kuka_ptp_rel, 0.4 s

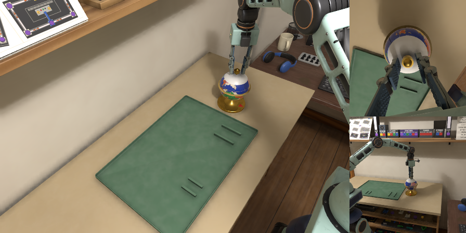R joints 32 53 -10 59 9 69 12, 542 -390 198, 0 0 -100, -81 -59 0, 36. Torso joints 430. Base. Camera 198 425 791, 45 -53 -72, -78 -63 -3

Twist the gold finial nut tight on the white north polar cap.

PTP_REL {A1 4.37, A2 -0.60, A3 9.12, A4 0.62, A5 -8.02, A6 -0.80, A7 -42.30}
